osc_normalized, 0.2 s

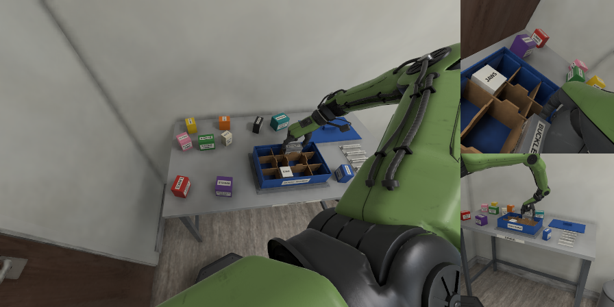R 419 -470 88, 2 -1 -100, 33 95 0, 47, tips 14 5 124, 15 89 125, 6 44 67, -10 41 59. Base. Head -25 52. Camera 118 -32 625, 56 -26 -79, -42 -91 0

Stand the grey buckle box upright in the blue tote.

[-0.003, 0.003, -0.019, 0.000, 0.000, 0.000, 0.33, 0.000, 0.000, 0.000, 0.000, 0.000, 0.000, 0.000, 0.000, 0.000, 0.000, 0.000, 0.000, 0.000, 0.000, 0.000, 0.000, 0.000]
